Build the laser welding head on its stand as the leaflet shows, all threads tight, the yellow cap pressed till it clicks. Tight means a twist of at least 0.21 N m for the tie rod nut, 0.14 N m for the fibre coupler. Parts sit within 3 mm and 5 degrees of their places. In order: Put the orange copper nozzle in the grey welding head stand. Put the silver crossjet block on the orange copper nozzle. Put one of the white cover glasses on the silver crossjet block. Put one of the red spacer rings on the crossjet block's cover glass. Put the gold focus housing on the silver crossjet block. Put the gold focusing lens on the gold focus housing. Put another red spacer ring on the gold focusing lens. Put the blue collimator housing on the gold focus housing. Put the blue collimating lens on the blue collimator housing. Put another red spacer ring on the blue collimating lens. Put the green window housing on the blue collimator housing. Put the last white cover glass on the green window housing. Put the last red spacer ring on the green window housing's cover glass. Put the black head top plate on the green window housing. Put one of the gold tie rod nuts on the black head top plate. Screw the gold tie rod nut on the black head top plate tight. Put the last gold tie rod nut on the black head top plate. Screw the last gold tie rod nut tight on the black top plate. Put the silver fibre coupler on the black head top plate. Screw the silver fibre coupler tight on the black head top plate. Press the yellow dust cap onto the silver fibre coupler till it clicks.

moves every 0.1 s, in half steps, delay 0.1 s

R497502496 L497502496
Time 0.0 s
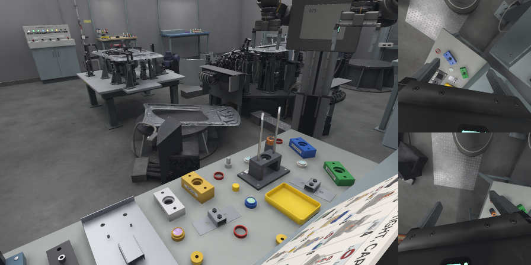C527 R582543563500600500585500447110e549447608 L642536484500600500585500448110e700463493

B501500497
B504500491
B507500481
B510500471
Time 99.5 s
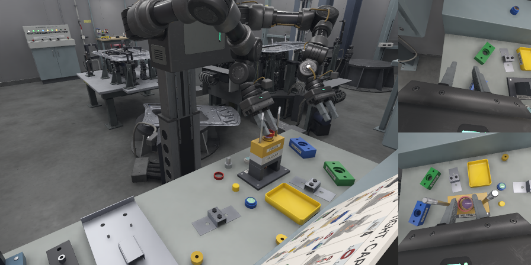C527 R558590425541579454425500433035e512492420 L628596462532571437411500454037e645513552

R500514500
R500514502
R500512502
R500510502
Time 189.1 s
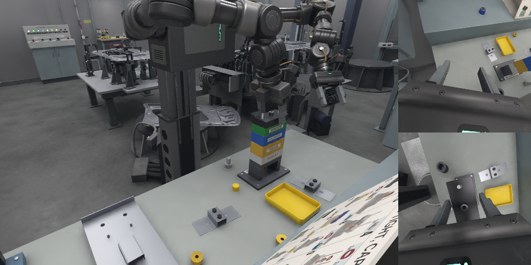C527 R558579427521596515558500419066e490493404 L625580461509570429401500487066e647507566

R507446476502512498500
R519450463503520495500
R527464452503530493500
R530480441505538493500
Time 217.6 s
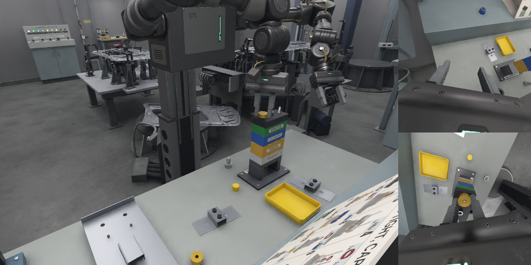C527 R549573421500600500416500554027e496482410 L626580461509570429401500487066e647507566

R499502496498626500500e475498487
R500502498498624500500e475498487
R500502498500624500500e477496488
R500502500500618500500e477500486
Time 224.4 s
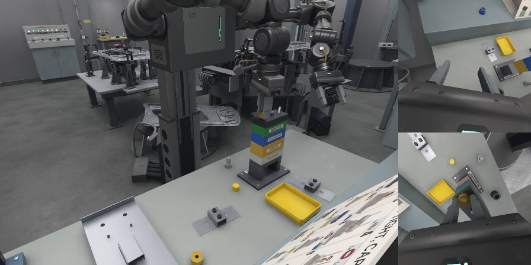C527 R549573420500600500490500599027e496483410 L626580461509570429401500487066e647507566

R502502500500586500500
R502502500500550500500
R502502502500524500500
hold
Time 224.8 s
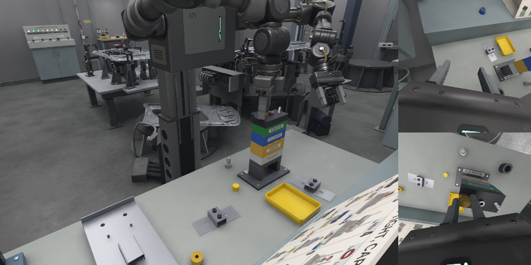C527 R549573420500600500553500585027e496483410 L626580461509570429401500487066e647507566

hold
R502502502500498500514
R502502502500498500511
hold
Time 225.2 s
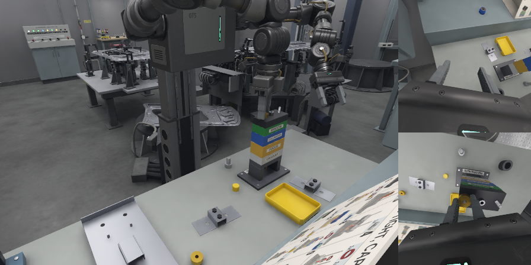C527 R549573420500600500554500584028e496483410 L626580461509570429401500487066e647507566

hold
R502500502500492500500
R502496502500454500500
R500492502500410500500e476476495
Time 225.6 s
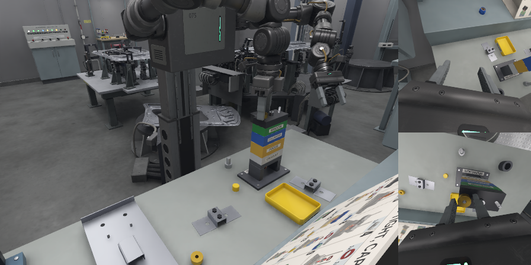C527 R549573420500600500552500585038e496483410 L626580461509570429401500487066e647507566

R503492504498388500500e480466500
R503496504498382500500e482472500
R502498502500382502500
R502500500500382502500
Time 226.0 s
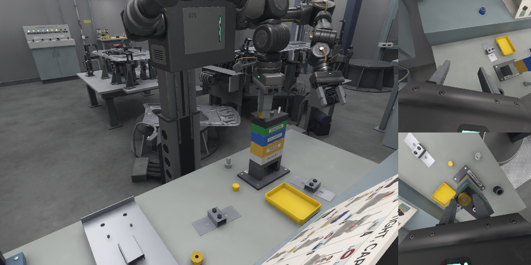C527 R549572420500600499482501598038e496478412 L625580461509570429401500487066e647507566

R502502500500384500500e479476498
R500502502500382500500
R502500502500382500500
R502500502500384500500e482478500
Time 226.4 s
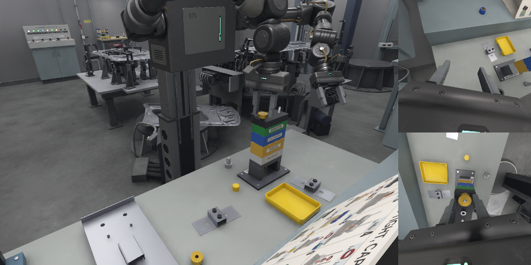C527 R548572420500600500413500550038e497473415 L626580461509570429401500487066e647507566

R502500500500384500500e478486492
R502502500500382500500
R502502500500382500500e476504483
R502502502500382500500
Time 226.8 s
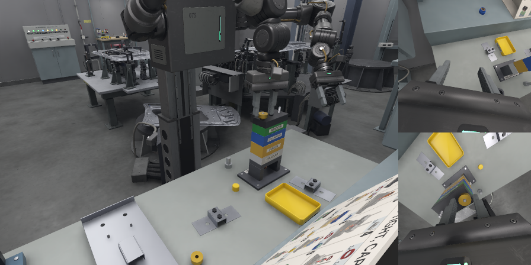C527 R548572420500600500409500458038e498470417 L626580461509570429401500487066e647507566

R504502501500382500500e476504483
R504502501500382500500
R502502502500384500500e474502483
R502502500500384500500
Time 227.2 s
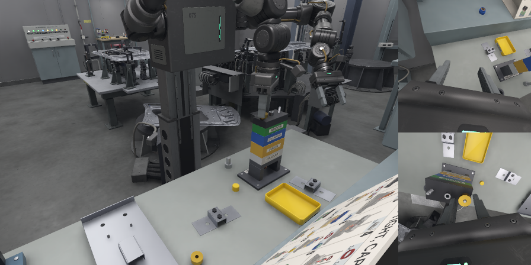C527 R549572420500600500463500407038e498470417 L625580461509570429401500487066e647507566

R502504500500382500500e474506481
R502506500500382500500
R500508502500382500500e476508481
R501510504500390500478e476506481
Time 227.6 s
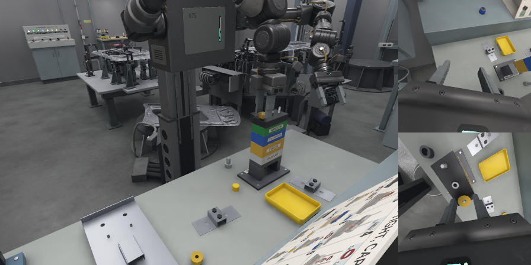C527 R548572420500600500545500411038e498471417 L626580461509570429401500487066e647507566

R503508504500430500500e476504483
R502504502500474500500
hold
R502502500500508500500
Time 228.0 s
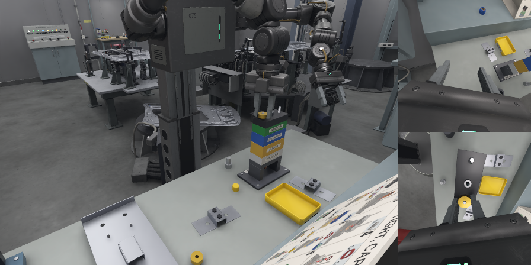C527 R548573420500600500584500446028e498471416 L626580461509570429401500487066e647507566

R502502500500546500500
R502502500500590500500
R502502500500614500500
R502502500500618500500
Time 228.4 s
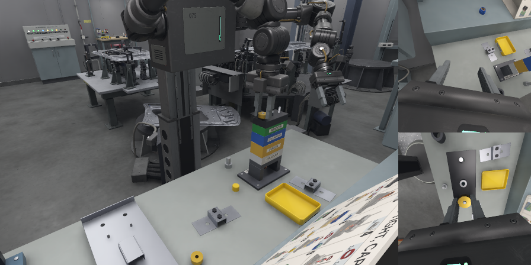C527 R548573420500600500562500422027e497474415 L626580461509570429401500487066e647507566

R502502500500618500500
R502502502500616500500e473518477
R502502502500616500500
R502502502500616500500
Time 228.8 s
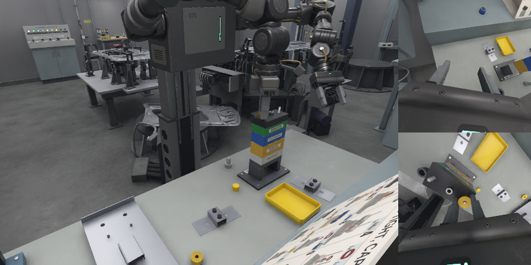C527 R548573420500600500482500402027e496478412 L626580461509570429401500487066e647507566

R502502502500618500500
R504502501500618500500
R502502502500616500500e477502486
R502502502500618500500
